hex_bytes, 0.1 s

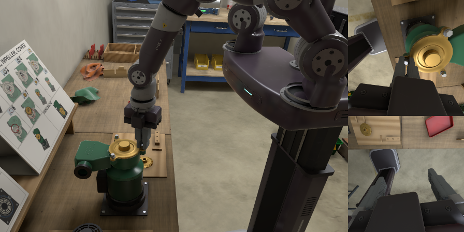R 20 341 1124, 0 100 0, -23 0 97, 94. L -60 511 708, 1 100 0, -95 1 30, 9. Base. Camera 732, 3 50 86, 100 -6 0

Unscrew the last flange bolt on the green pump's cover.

8048018018008008000007FE8067F4800800530FFF800800800
